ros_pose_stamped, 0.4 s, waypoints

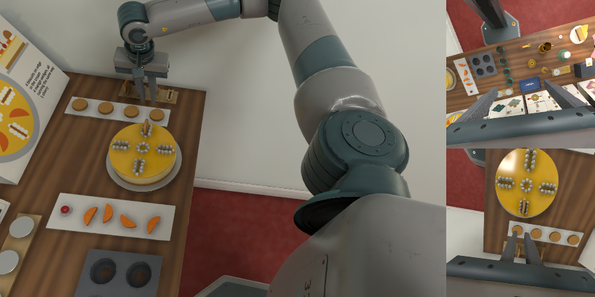R 486 -574 139, 1 -10 -100, 99 13 0, 19. L 476 214 433, 0 0 -100, 0 100 0, 128. Base. Camera 245 -4 801, -1 -56 -83, -98 -17 13
right_pose: {position: {x: 0.4859, y: -0.5737, z: 0.1391}, orientation: {x: 0.659, y: 0.751, z: -0.034, w: 0.036}}
right_gripper: {position: 0.0194}
left_pose: {position: {x: 0.4758, y: 0.2140, z: 0.4325}, orientation: {x: 0.000, y: -1.000, z: 0.000, w: 0.001}}
left_gripper: {position: 0.1280}
base: {forward: 0.0000, left: 0.0000, turn_left: 0.000}

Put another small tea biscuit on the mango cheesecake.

right_pose: {position: {x: 0.5063, y: -0.6808, z: 0.1234}, orientation: {x: 0.669, y: 0.742, z: -0.035, w: 0.037}}
left_pose: {position: {x: 0.4758, y: 0.2141, z: 0.4325}, orientation: {x: 0.000, y: -1.000, z: 0.000, w: 0.001}}
base: {forward: -0.0002, left: 0.0001, turn_left: 0.000}
